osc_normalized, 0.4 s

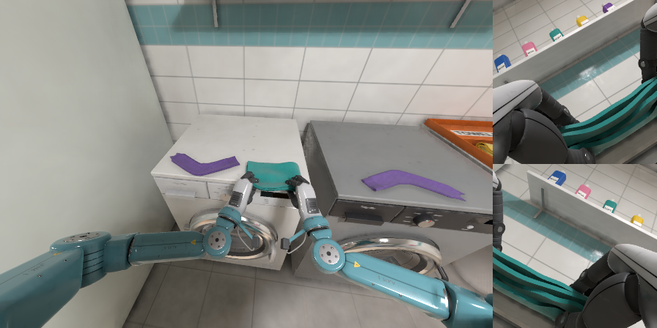R 581 -75 20, 83 32 -45, 47 -1 88, 8, tips 15 32 125, 21 55 126, 4 55 127. L 575 42 18, 85 -28 -45, -47 1 -88, 8, tips 16 -32 125, 21 -54 126, 5 -56 126. Base. Head 9 40. Camera 192 13 427, 76 11 -64, 15 -99 0

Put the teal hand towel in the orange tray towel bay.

[0.006, -0.004, 0.100, -0.001, 0.108, 0.000, 1.00, 0.000, 0.000, 0.000, 0.000, 0.000, 0.000, 0.000, 0.000, 0.000, 0.020, 0.002, 0.099, 0.000, 0.114, -0.002, 1.00, 0.000, 0.000, 0.000, 0.000, 0.000, 0.000, 0.000, 0.000, 0.000, 0.000, 0.000, 0.000, 0.000, 0.000]
